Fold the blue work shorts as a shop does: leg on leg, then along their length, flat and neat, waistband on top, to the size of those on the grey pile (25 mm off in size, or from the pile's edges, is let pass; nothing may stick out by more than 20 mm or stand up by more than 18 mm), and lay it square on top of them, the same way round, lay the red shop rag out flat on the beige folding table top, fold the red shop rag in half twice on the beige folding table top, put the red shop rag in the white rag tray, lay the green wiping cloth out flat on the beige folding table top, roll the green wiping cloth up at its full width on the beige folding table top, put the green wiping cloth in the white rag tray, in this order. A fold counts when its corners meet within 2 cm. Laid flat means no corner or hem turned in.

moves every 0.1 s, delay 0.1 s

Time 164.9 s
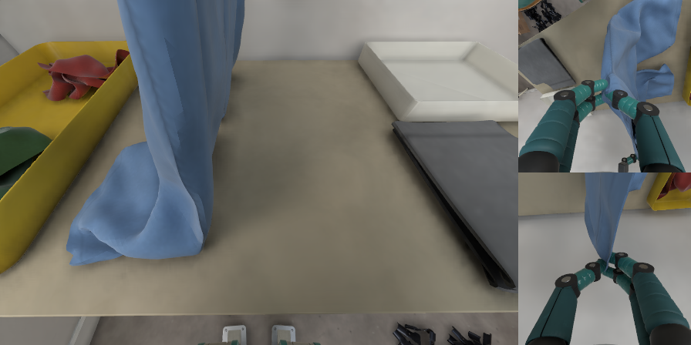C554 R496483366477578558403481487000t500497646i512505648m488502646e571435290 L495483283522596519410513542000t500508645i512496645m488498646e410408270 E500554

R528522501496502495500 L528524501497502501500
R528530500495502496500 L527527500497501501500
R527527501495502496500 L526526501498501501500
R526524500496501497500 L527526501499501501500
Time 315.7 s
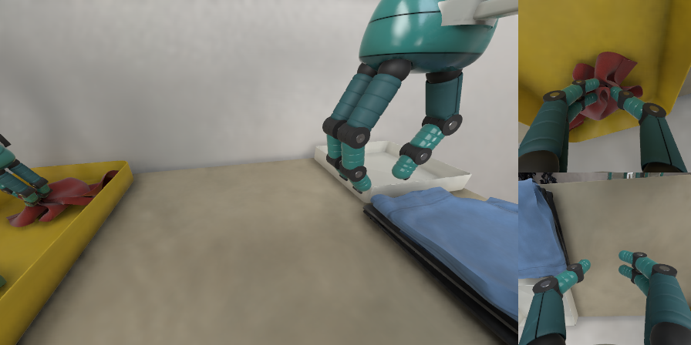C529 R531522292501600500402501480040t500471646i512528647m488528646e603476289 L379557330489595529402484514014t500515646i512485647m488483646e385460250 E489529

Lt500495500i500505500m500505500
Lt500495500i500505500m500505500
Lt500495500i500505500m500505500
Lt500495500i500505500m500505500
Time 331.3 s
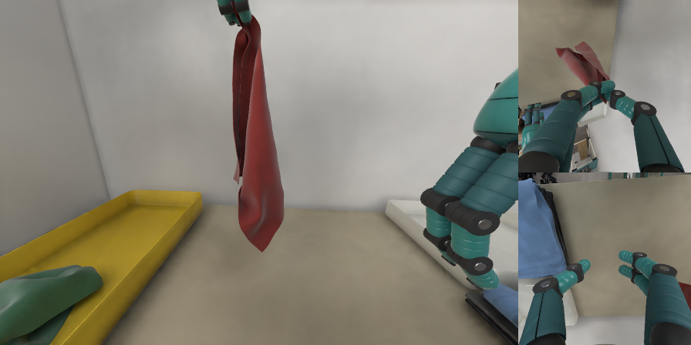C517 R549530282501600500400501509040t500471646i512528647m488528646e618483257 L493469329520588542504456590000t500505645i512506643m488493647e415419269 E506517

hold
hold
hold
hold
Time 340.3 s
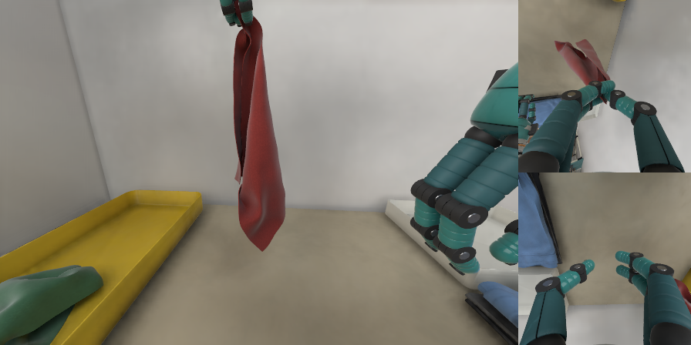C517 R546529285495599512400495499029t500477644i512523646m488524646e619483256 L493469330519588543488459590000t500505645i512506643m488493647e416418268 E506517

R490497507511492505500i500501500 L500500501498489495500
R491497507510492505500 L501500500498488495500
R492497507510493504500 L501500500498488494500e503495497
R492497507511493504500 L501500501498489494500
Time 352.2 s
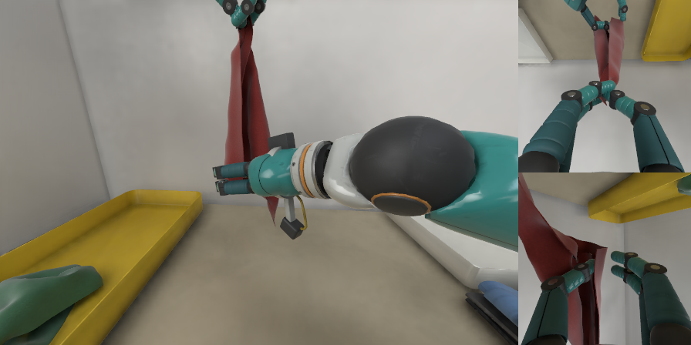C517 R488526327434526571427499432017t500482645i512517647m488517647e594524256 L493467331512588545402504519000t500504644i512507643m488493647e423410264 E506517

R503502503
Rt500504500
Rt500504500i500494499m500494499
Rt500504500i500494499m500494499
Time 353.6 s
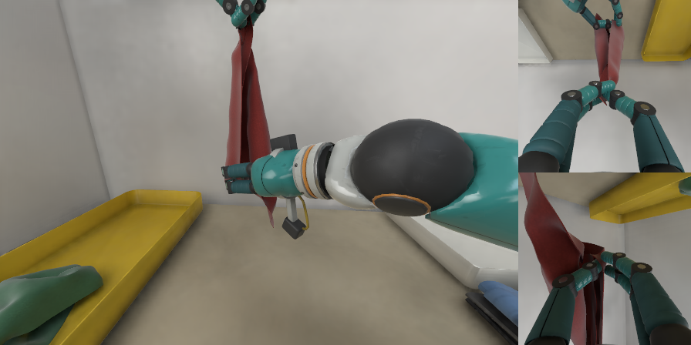C517 R489527328434526571427499432000t500493646i512502647m488505648e594524256 L493467331512588545402504519000t500504644i512507643m488493647e423410264 E506517

Ri500478487
Rm500475486
hold
hold
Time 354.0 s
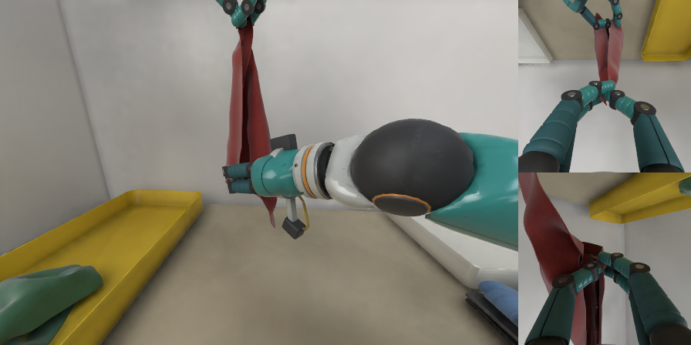C517 R489527328434526571427499432000t500494645i512498646m488503647e594524256 L493467331512588545402504519000t500504644i512507643m488493647e423410264 E506517

hold
hold
hold
hold
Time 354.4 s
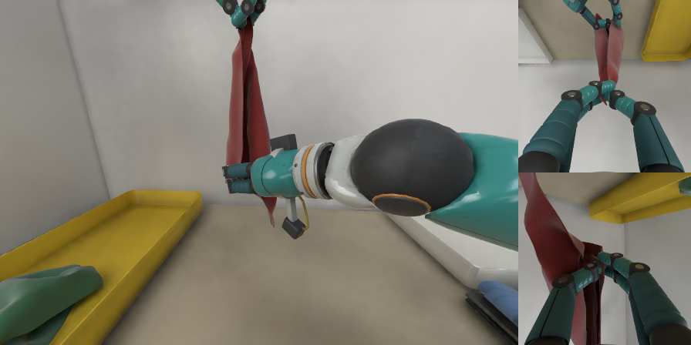C517 R489527328434526571427499432000t500494645i512498645m488503647e594524256 L493467331512588545402504519000t500504644i512507643m488493647e423410264 E506517

hold
hold
hold
hold
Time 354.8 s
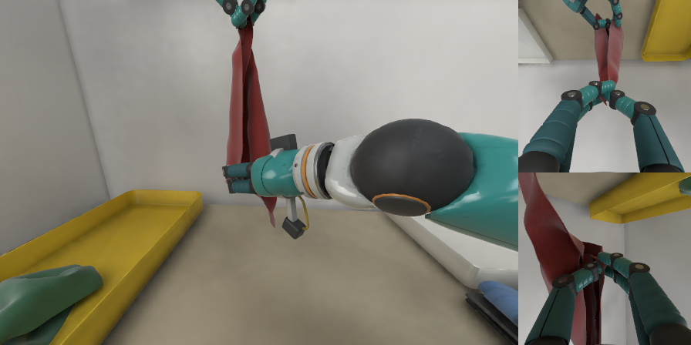C517 R489527328434526571427499432000t500494645i512498645m488503647e594524256 L493467331512588545402504519000t500504644i512507643m488493647e423410264 E506517

hold
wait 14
R501500499 L500500500499497499500
R502500497500500499500 L500501500499494497500
R504500496 L499501500498491496500
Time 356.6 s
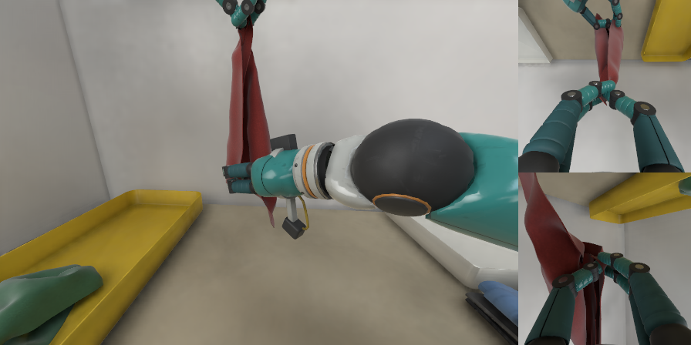C517 R489527328434526571427499432000t500494645i512498645m488503647e595524256 L493467331512589545402505517000t500504644i512507643m488493647e423410264 E506517

R505500495499500498500 L498501500497488495500
R505499494499499498500t500528482 L499502500497486494500
R506498494499499498500 L499502501497485494500
R507499495499500498500 L499502501497485494500
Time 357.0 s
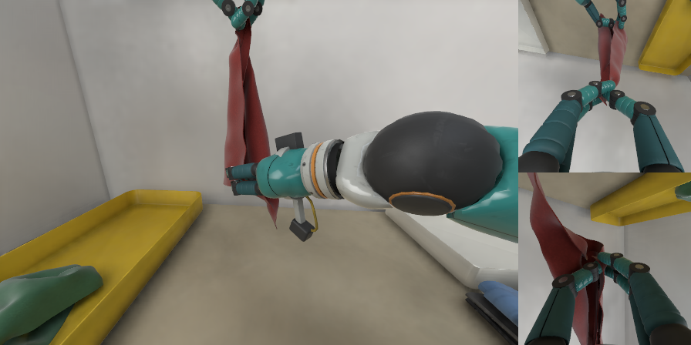C517 R491527326435528570427500432000t500494645i512498645m488503647e597522256 L492468331511589544401513499000t500504644i512507643m488493647e424410264 E506517

R507499495500500498500 L500502501497486494500e505497498
R508498495500499498500 L499502500497486494500
R508496494499499498500 L499502500497485493500
R508498495499500497500 L499504501496485493500
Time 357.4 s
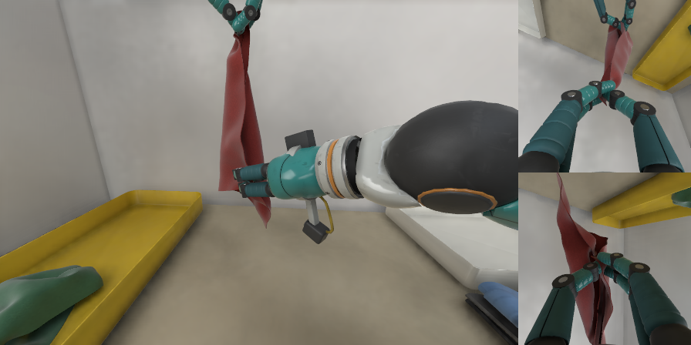C517 R496528324435530570427502431000t500494645i512498645m488503647e602521255 L493470332510590542405521477000t500504644i512507643m488493647e427410264 E506517

R508497497 L498503502496485494500
R508497497499500498500 L498503501497485494500
R509497497499499498500 L499503500497485494500e503497498
R509496497499499498500 L499503500497485494500
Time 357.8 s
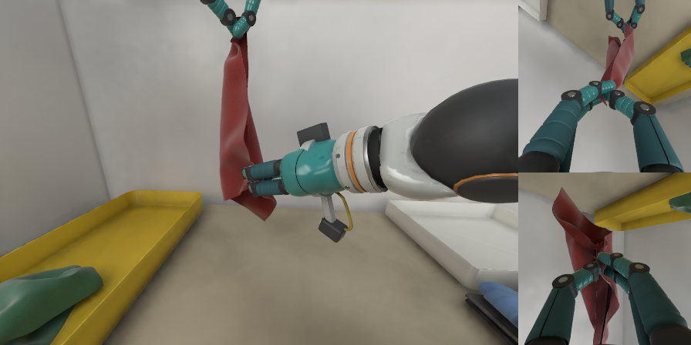C517 R500527322436534569427504431000t500494645i512498645m488503647e606517255 L492472333509592539416528454000t500503644i512507643m488493647e428411264 E506517

R510496497499500498500 L499503500497485494500
R510496498500500497500 L498503500497485493500
R509496498500499497500 L498503501497485493500
R510497499498498495500 L498503501497485494500e498504504
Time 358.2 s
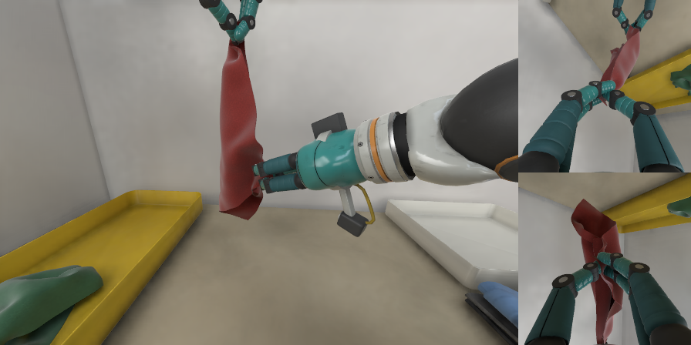C517 R504525321437536569428506431000t500494645i512498645m488503647e610513255 L492474332510592537432533435000t500503644i512507643m488493647e429410264 E506517

R511496499498498493500 L499504501497485495500
R513495500498498492500 L498504501497485495500
R514494500498498492500 L498503500498485495500
R515493501498498492500 L499504500498485495500
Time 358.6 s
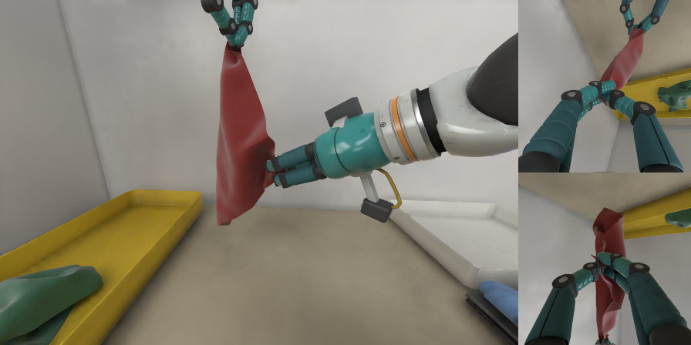C517 R507522320439544566431511429000t500494645i512498645m488503647e613502255 L490474332509593535452535420000t500503644i512507643m488493647e427410265 E506517

R515494501498498492500 L499505501498484495500
R515494501498498492500 L499505501498484495500e498505505
R515493500498498492500 L499505501497485495500
R515493500498498491500 L498507501497485495500
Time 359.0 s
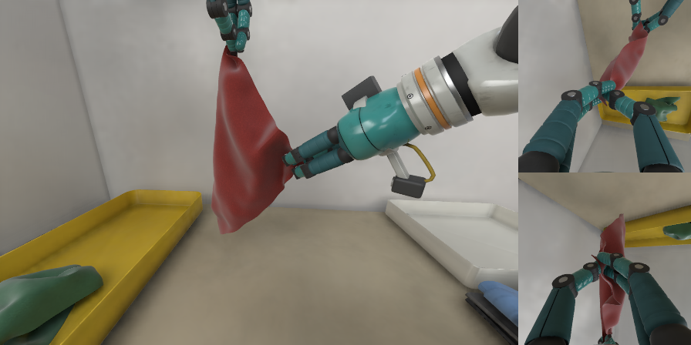C517 R514519320443553563435517426000t500494645i512498645m488503647e617490255 L489476332509594534476535410000t500503644i512507643m488493647e427410265 E506517

R515490502498498491500 L499502500498484494500
R516494501497498492500 L498505500498484495500
R516494502498498492500 L498507501498485495500
R515493503498498492500 L499506502497485495500e498504504
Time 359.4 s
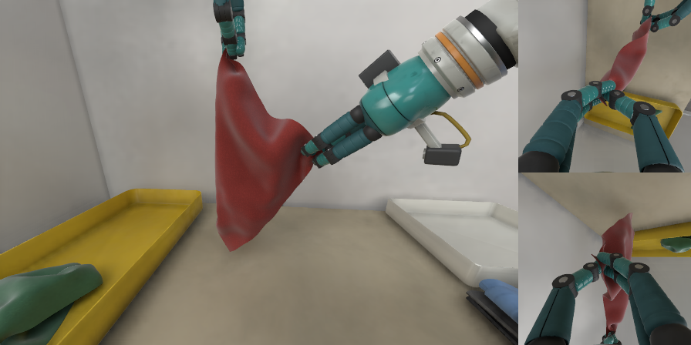C517 R521515320448562560439523424000t500494645i512497645m488503648e619479255 L488477333508594533501533405000t500503644i512507643m488493647e428410266 E506517

R513492502498497492500 L499506502497484495500
R513492502498497492500 L499506502498484495500
R512492502498498492500 L500505501498485495500
R511492503498498491500 L500505500498485495500
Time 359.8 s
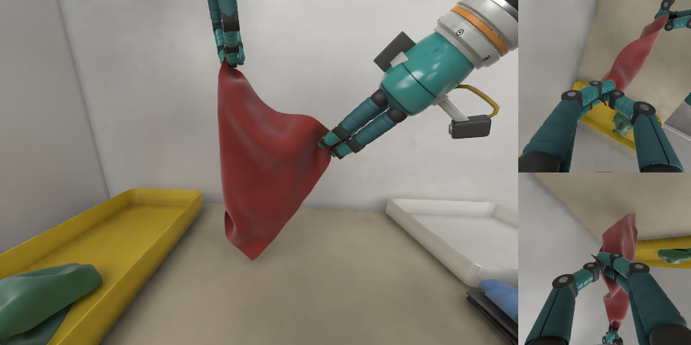C517 R528512321454569556446528421000t500494645i512497645m488503648e620472253 L488480333508595531526528408000t500503644i512507643m488493647e428411267 E506517

R510491503498498491500 L499506501498484495500
R509490503497497492500 L499506501498484495500
R509490502497496492500e498493501 L499505501498485495500e498505505
R508490503497496491500e494487502 L499505501498485496500
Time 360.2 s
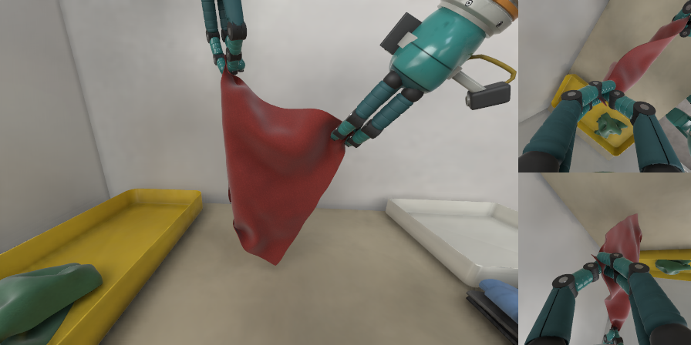C517 R532508322461576552453532418000t500494645i512497645m488504648e619466254 L488482334508595530549522416000t500503644i512507643m488493647e429411267 E506517

R507491505497496491500 L499506502498484496500
R507490505497495491500 L500507502498484496500
R508493505496495491500 L500508502497484496500e499506506
R507489507497496492500 L499505502498484495500e496507507
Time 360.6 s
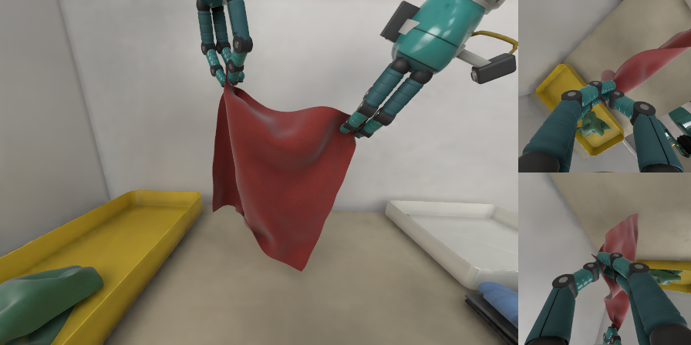C517 R538507325469583546463534413000t500494645i512497645m488504648e618464257 L489488335507596529570516430000t500503644i512507643m488493647e431415269 E506517

R500499500500500500500 L500504501500505502500e502500500
R500500500 L501506500500512504500
hold
L500499500
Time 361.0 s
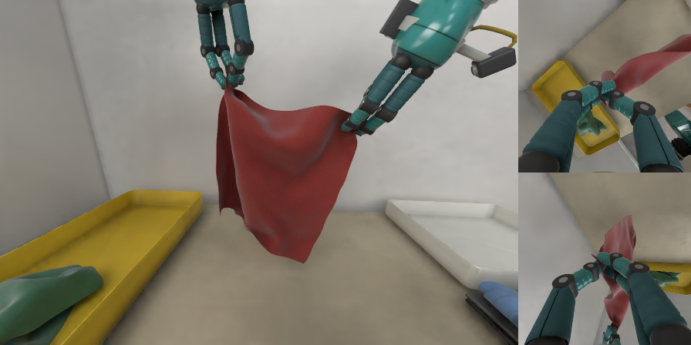C517 R538506325469584545464533413000t500494645i512497645m488504648e618463257 L489488335507596528571515431000t500503644i512507643m488493647e432415269 E506517

hold
hold
hold
hold
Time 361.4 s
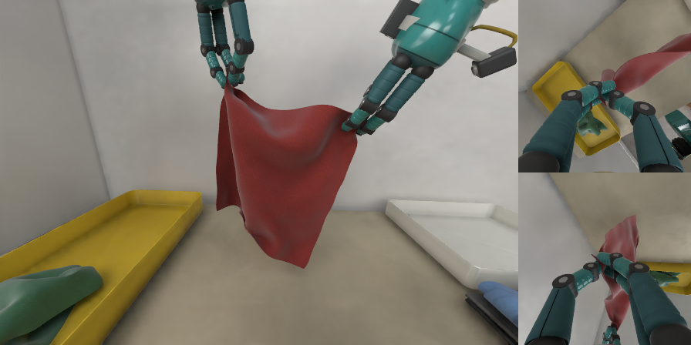C517 R538506325469584545464534413000t500494645i512497645m488504648e618463257 L489488335507596528571515431000t500503644i512507643m488493647e432415269 E506517

hold
hold
hold
hold
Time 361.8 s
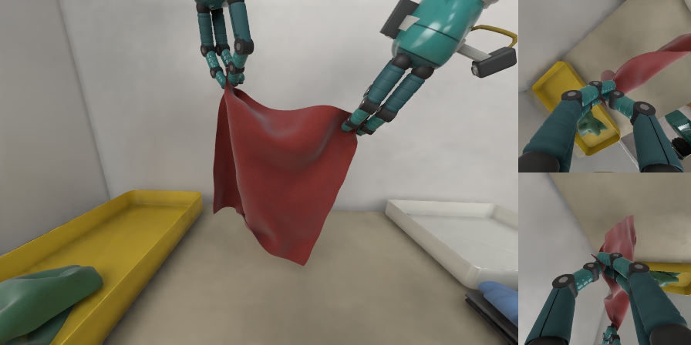C517 R538506325469584545464534413000t500494645i512497645m488504648e618463257 L489488335507596528571515431000t500503644i512507643m488493647e431415269 E506517

hold
hold
hold
hold
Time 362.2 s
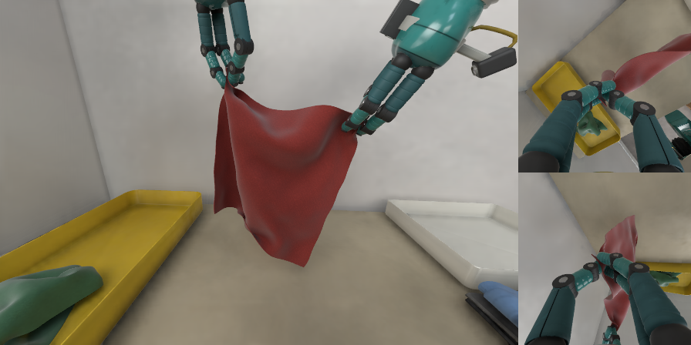C517 R538506325469584545464534413000t500494645i512497645m488504648e618463257 L489488335507596528571515431000t500503644i512507643m488493647e431415269 E506517

hold
hold
hold
hold
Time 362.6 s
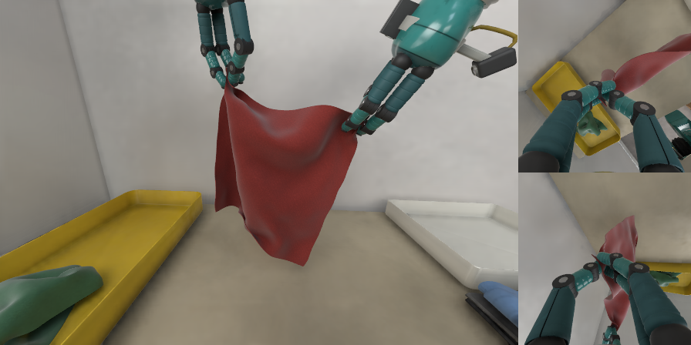C517 R538506325469584545464534413000t500494645i512497645m488504648e618463257 L489488335507596528571515431000t500503644i512507643m488493647e431415269 E506517

hold
hold
hold
hold
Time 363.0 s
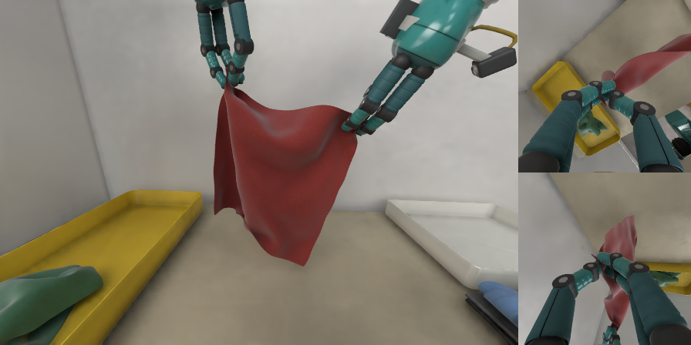C517 R538506325469584545464534413000t500494645i512497645m488504648e618463257 L489488335507596528571515431000t500503644i512507643m488493647e431415269 E506517

hold
hold
hold
hold
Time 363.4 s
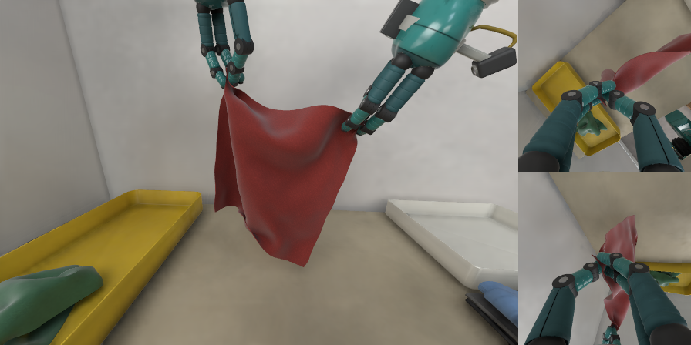C517 R538506325469584545464534413000t500494645i512497645m488504648e618463257 L489488335507596528571515431000t500503644i512507643m488493647e431415269 E506517

hold
hold
hold
hold
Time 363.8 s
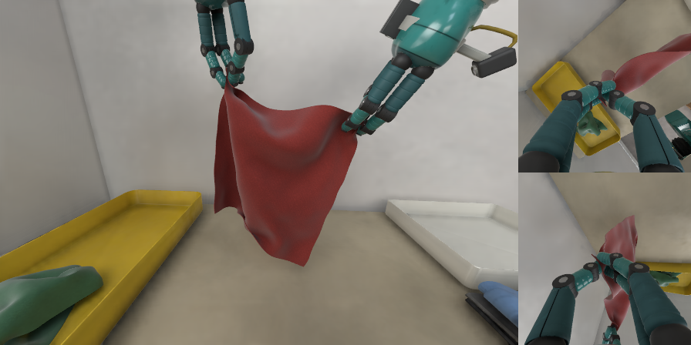C517 R538506325469584545464534413000t500494645i512497645m488504648e618463257 L489488335507596528571515431000t500503644i512507643m488493647e431415269 E506517

hold
hold
hold
hold
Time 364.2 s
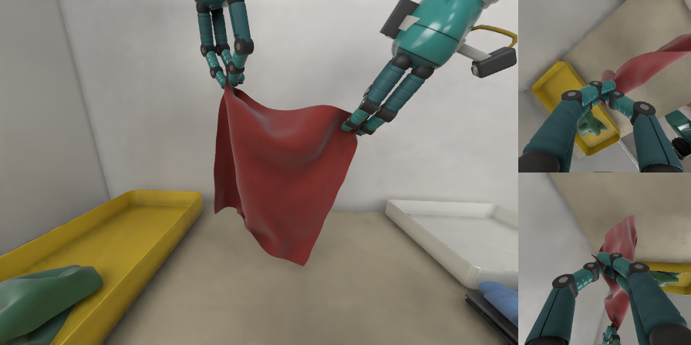C517 R538506325469584545464534413000t500494645i512497645m488504648e618463257 L489488335507596528571515431000t500503644i512507643m488493647e431415269 E506517

hold
hold
hold
hold
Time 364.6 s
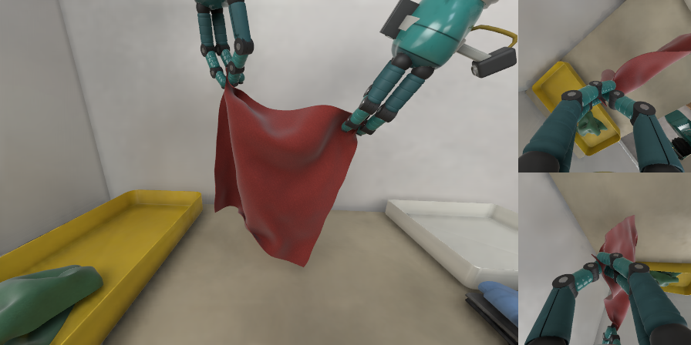C517 R538506325469584545464534413000t500494645i512497645m488504648e618463257 L489488335507596528571515431000t500503644i512507643m488493647e431415269 E506517

hold
hold
hold
hold
hold
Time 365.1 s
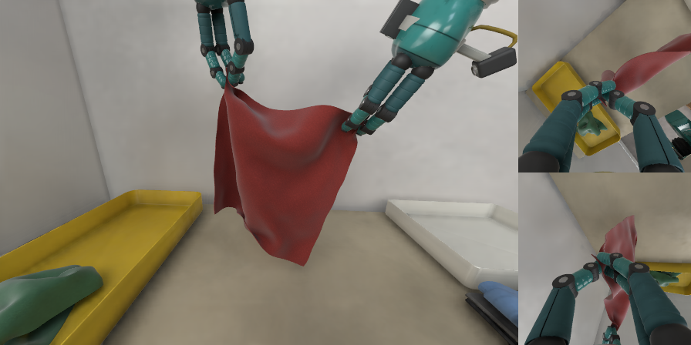C517 R538506325469584545464534413000t500494645i512497645m488504648e618463257 L489488335507596528571515431000t500503644i512507643m488493647e431415269 E506517

hold
hold
hold
hold
hold
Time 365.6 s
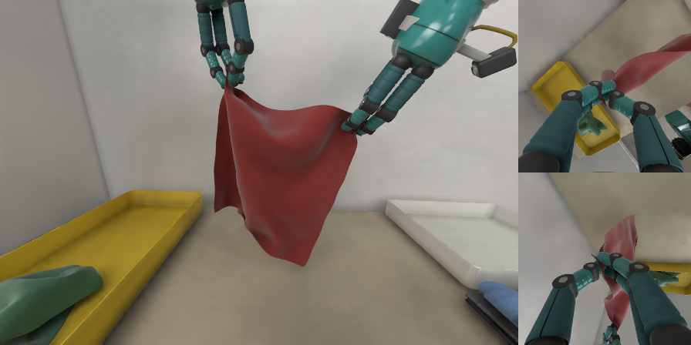C517 R538506325469584545464534413000t500494645i512497645m488504648e618463257 L489488335507596528571515431000t500503644i512507643m488492647e431415269 E506517

hold
hold
hold
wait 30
R501499502500499499500t500526483i500483489m500476486 L500502501500498500500t500477485i500511493m500524488
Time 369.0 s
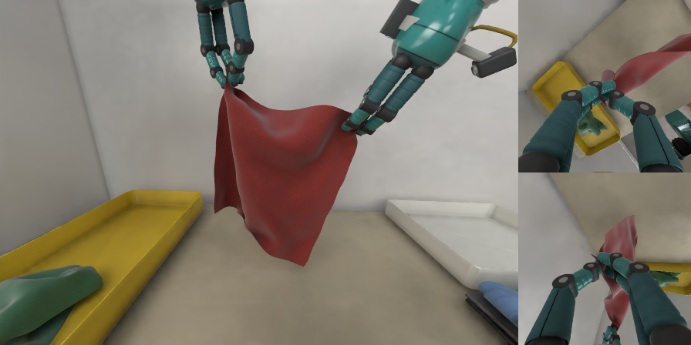C517 R538506325469584545464534413000t500494645i512497645m488504648e618463257 L489488335507596528571515431000t500503644i512507643m488492647e431415269 E506517

R503498504499498497500t500524486i500485491m500478488 L500504503499495499500t500480488i500508495m500521490
R504497506498498496500t500521488i500487493m500480489 L501506505499493498500t500482490i500507496m500520491e500506506
R504496508499498495500t500520489i500488494m500482490 L502506506499491497500t500483490i500506496m500518491
R505495510499497494500t500519490i500489494m500482491 L501507506499489497500t500485491i500505497m500518492e501508507
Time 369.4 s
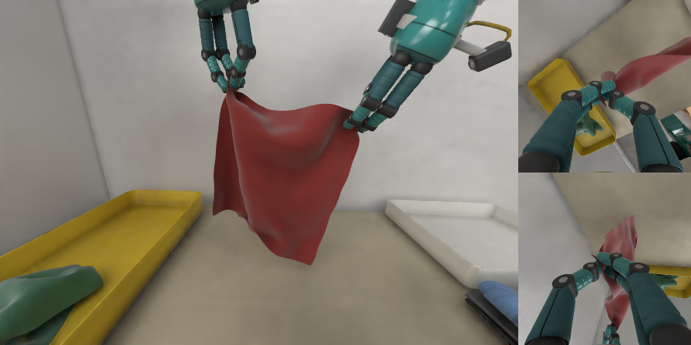C517 R538504326472586543467534412000t500494645i512497645m488504648e615461257 L488488336507596528577513437000t500503644i512506643m488492648e430414270 E506517

R506493510498497494500t500518491i500489495m500483492 L502506506499489497500t500485492i500505497m500517492
R506494510498497494500t500517491i500490495 L502507506499489497500t500486492i500504497
R506500510497497493500 L502512506498488497500t500486493i500504498m500516493
R506494511498497493500t500517491m500483491 L502507507499488496500t500487493
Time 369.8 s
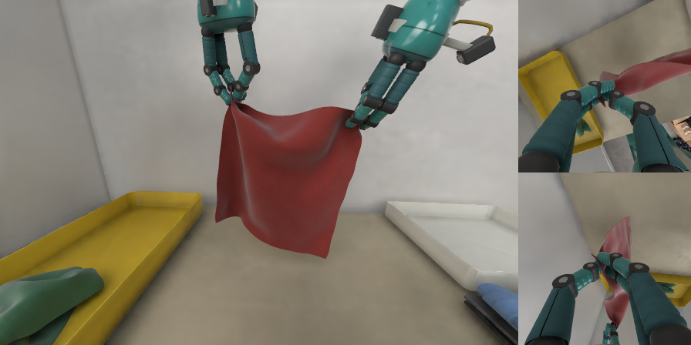C517 R542505331478589539475534409000t500494645i512497645m488505648e613461261 L490494339506596527587508451000t500503644i512506643m488492648e434420274 E506517

R505493510499497494500i500491495 L501507507499489497500
R505494510499497494500t500516492m500484492 L501508506498489497500
R506495510498497493500 L502508505498489497500i500504498m500516493e501508508
R506495510498497494500 L502507505499489497500
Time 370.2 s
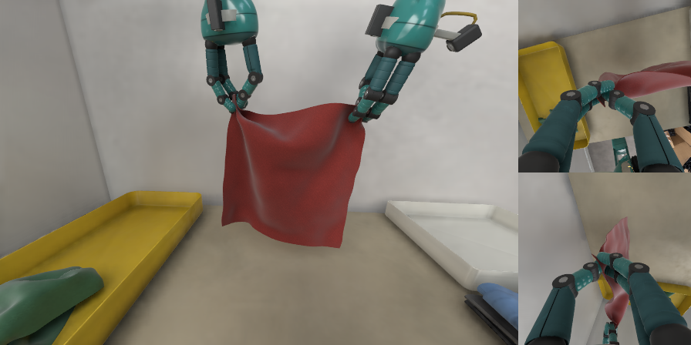C517 R545501336485592536483534407000t500494645i512497645m488505648e608459264 L491497342506596526594502467000t500503644i512505643m488492648e436422276 E506517

R505497509498497495500e491496506 L501507505499490497500
R504492507500497495500 L502499504500492497500
R503497503499498496500 L501503502500494499500
R502503502 L500507501499497500500
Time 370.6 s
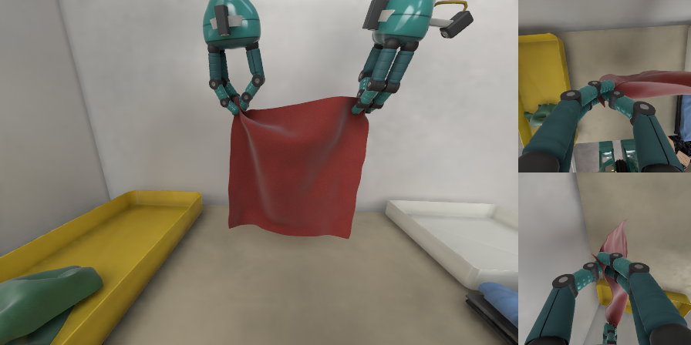C517 R547499339491594534489533406000t500494645i512497645m488505648e604456267 L492498343507596526598498481000t500503644i512505643m488492648e437423277 E506517

hold
hold
hold
hold
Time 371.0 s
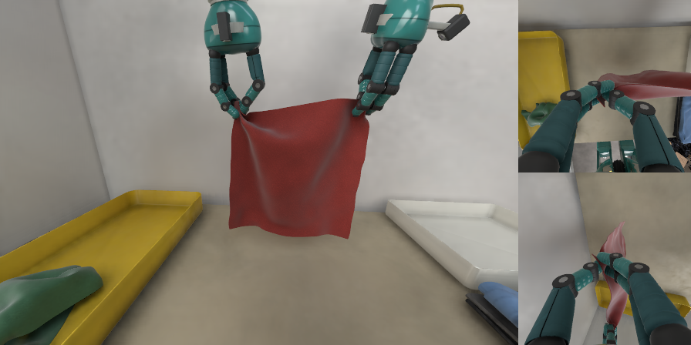C517 R547499339491594533490532406000t500494645i512497645m488505648e604456267 L492499344506597525598498482000t500503644i512505643m488492648e437424278 E506517

hold
hold
hold
hold
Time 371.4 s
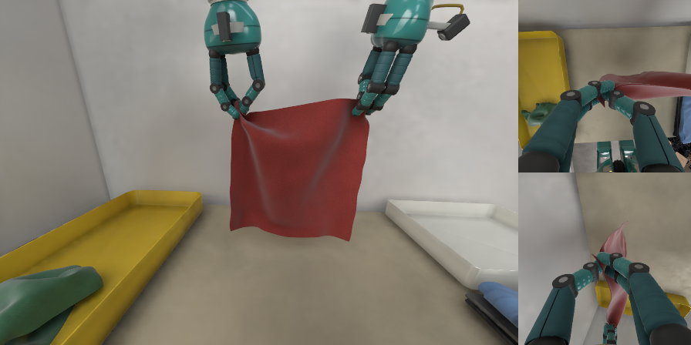C517 R547499340491594533490532406000t500494645i512497645m488505648e604456267 L492500344506597525598498482000t500503644i512505643m488492648e437424278 E506517

hold
hold
hold
hold
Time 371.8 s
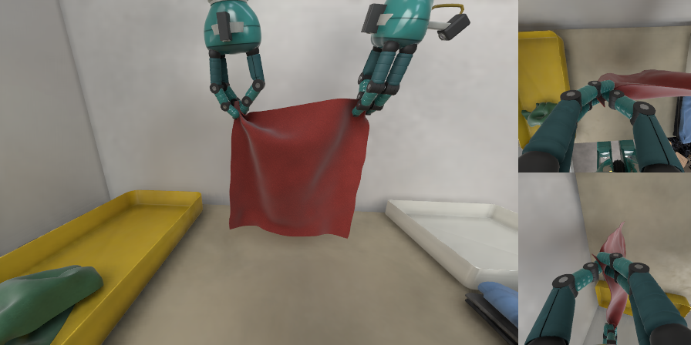C517 R547499340491594533490532406000t500494645i512497645m488505648e604456268 L492500344506597525598498482000t500503644i512505643m488492648e437424278 E506517

hold
hold
hold
hold
hold
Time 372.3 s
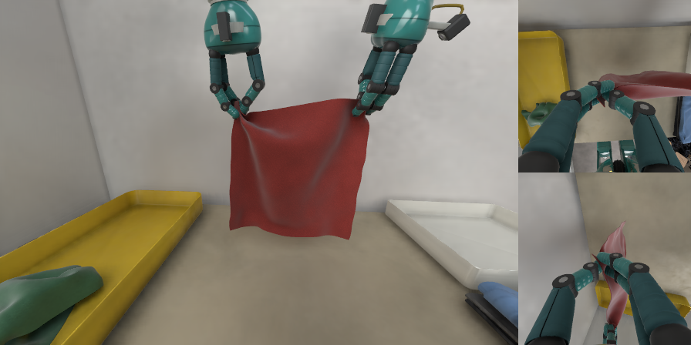C517 R547499340491594533490532406000t500494645i512497645m488505648e604456268 L492499344506597525598498482000t500503644i512505643m488492648e437424278 E506517

hold
hold
Le494506504
Le488513509
Le485517511
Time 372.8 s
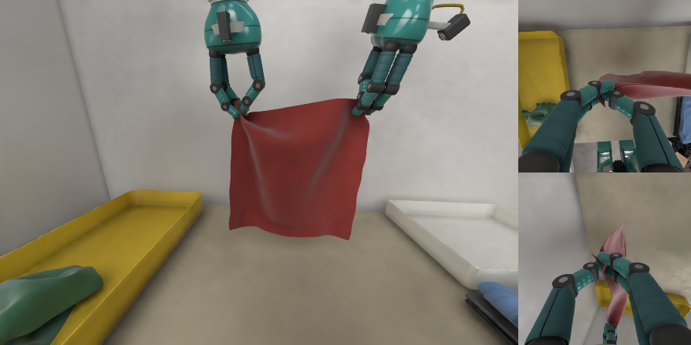C517 R547499340491594533490532406000t500494645i512497645m488505648e604456267 L492499344506597525598498482000t500503644i512505643m488492648e436425278 E506517

Le486519511
Le487520510
Le488521510
Le490523511
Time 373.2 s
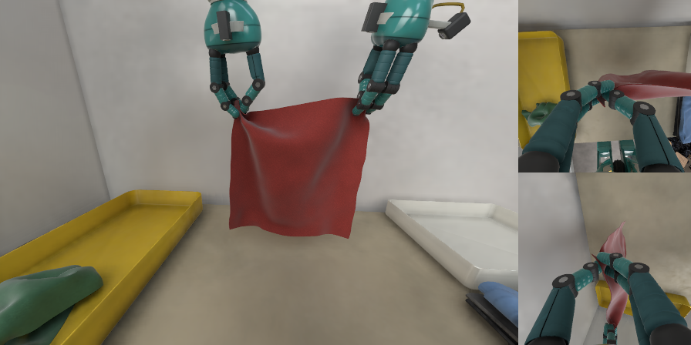C517 R547499340491594533490532406000t500494645i512497645m488505648e604456267 L492499344506597525598498482000t500503644i512505643m488492648e430432283 E506517

Le491524511
Le492524509
Le494525509
Le496525508
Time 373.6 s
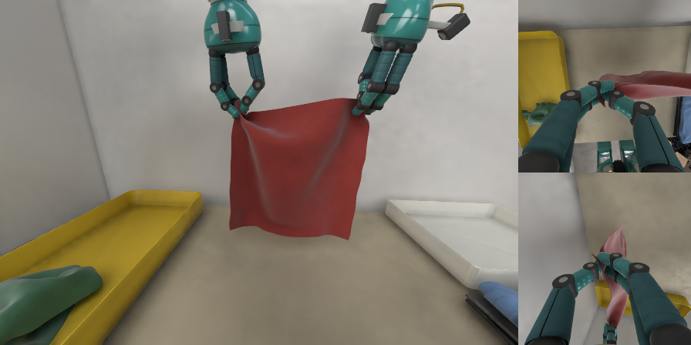C517 R547499340491594533490532406000t500494645i512497645m488505648e604456267 L491499344506597525598498482000t500503644i512505643m488492648e426443287 E506517

Le498526508
Le500526507
Le501527507
Le503527507
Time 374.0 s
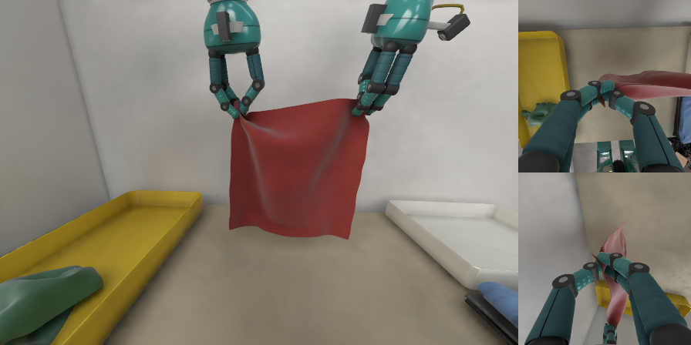C517 R547499340491594533490532406000t500494645i512497645m488505648e604456267 L491499344507597525598498482000t500503644i512505643m488492648e425455291 E506517

Le505527506
Le506526505
Le508526504
R500501504 L501501505e509521503
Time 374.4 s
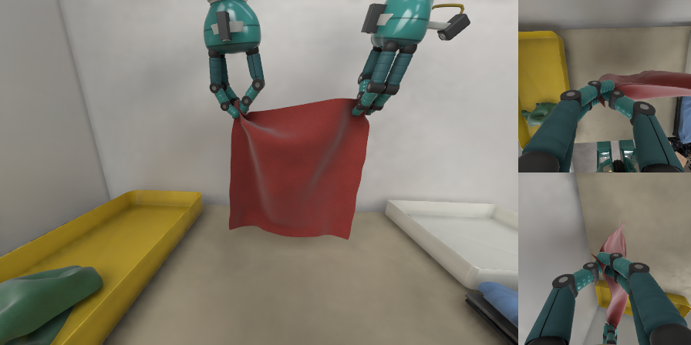C517 R547499340491594533490532406000t500494645i512497645m488505648e604456267 L492499344507597525598498482000t500503644i512505643m488492648e426466293 E506517

R501501512 L502500513502499499500
R502504519501500499500 L502503520503498499500
R503505524502500499500 L502504525503497498500
R503507525 L503506526504497498500
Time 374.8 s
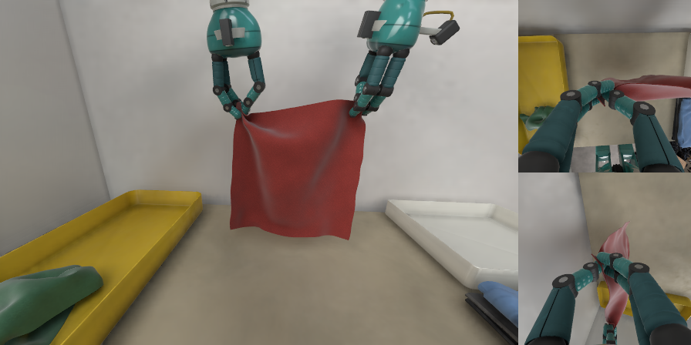C517 R548500344492594534490533406000t500494645i512497645m488505648e601457270 L492500349507596527599497484000t500503644i512505643m488492648e430471295 E506517

R502509523502501499500 L503509523505497498500
R501511517 L501511517505497497500
R500513509 L500513509504496497500
R500516501 L499515500502496498500
